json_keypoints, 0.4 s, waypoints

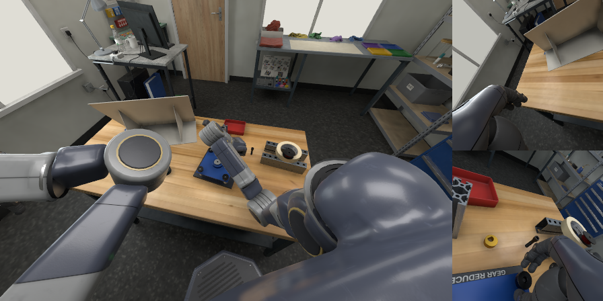R 478 -298 867, 1 0 -100, 5 -100 0, 33, tips 15 23 124, 24 70 125, 6 70 125, -10 40 66, -21 39 60. L 467 275 1120, 0 0 -100, -100 -1 0, 96, tips 15 12 123, 21 -106 124, 4 -106 125, -13 -107 122, -28 -104 102. Base. Head -30 50. Camera 101 -39 1438, 56 -32 -76, -50 -87 0
{"right": {"points": [476.9, -298.9, 987.3, 476.7, -272.1, 867.4, 479.1, -324.9, 867.2], "thumb": [14.9, 22.6, 124.0], "index": [23.5, 70.4, 125.3], "middle": [6.3, 70.4, 125.0], "ring": [-10.1, 40.4, 65.9], "little": [-21.5, 38.8, 59.7]}, "left": {"points": [467.8, 274.9, 1240.0, 409.5, 274.4, 1120.2, 525.5, 275.5, 1119.9], "thumb": [15.1, 12.0, 123.1], "index": [21.1, -105.7, 124.2], "middle": [4.0, -106.2, 125.3], "ring": [-12.5, -106.9, 121.5], "little": [-28.1, -104.4, 102.2]}, "base": [0.0, 0.0, 0.000], "head": [-0.518, 0.866]}

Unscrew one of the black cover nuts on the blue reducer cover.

{"right": {"points": [477.0, -298.5, 986.7, 483.8, -272.8, 866.8, 470.6, -323.8, 866.7], "thumb": [15.5, 22.7, 124.0], "index": [23.5, 70.6, 125.3], "middle": [6.3, 69.7, 124.7], "ring": [-10.1, 40.4, 66.0], "little": [-20.6, 39.0, 60.1]}, "left": {"points": [467.8, 274.9, 1240.0, 409.5, 274.4, 1120.2, 525.4, 275.5, 1119.8]}, "base": [-0.1, 0.2, 0.000]}
